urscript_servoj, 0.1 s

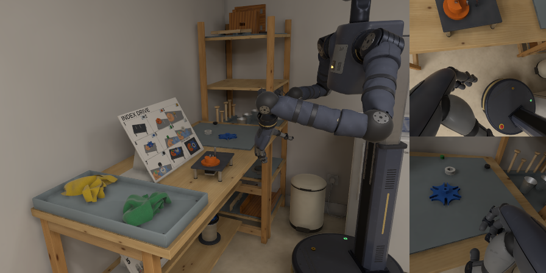R joints -18 44 -27 136 -16 -86 115, 365 -270 933, 36 21 -91, 50 -87 0, 20, tips 17 22 106, 17 72 108, 7 43 74, -10 40 66, -21 39 60. L joints 25 45 -19 96 78 -101 25, 425 265 1001, -68 -35 -64, -73 27 63, 96, tips 15 12 123, 21 -106 124, 4 -106 125, -13 -107 122, -28 -104 102. Torso joints 829. Base. Camera 655 1309 1375, 3 -95 -30, -100 -1 -5
servoj([-0.3180, 0.7657, -0.4691, 2.3786, -0.2781, -1.4944, 2.0045]) # right
rq_move(201) # right
set_thumb([0.017, 0.022, 0.106]) # right
set_index([0.017, 0.072, 0.108]) # right
set_middle([0.007, 0.043, 0.074]) # right
set_ring([-0.010, 0.040, 0.066]) # right
set_little([-0.021, 0.039, 0.060]) # right
servoj([0.4374, 0.7888, -0.3400, 1.6703, 1.3583, -1.7570, 0.4429]) # left
rq_move(0) # left
set_thumb([0.015, 0.012, 0.123]) # left
set_index([0.021, -0.106, 0.124]) # left
set_middle([0.004, -0.106, 0.125]) # left
set_ring([-0.013, -0.107, 0.122]) # left
set_little([-0.028, -0.104, 0.102]) # left
set_torso([0.829])
set_base([0.000, 0.000, 0.0000])

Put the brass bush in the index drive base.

servoj([-0.2936, 0.6967, -0.5332, 2.3821, -0.3465, -1.5413, 1.9798]) # right
rq_move(200) # right
set_ring([-0.010, 0.040, 0.065]) # right
servoj([0.4376, 0.7891, -0.3395, 1.6658, 1.3592, -1.7567, 0.4388]) # left
set_base([0.000, 0.000, 0.0002])
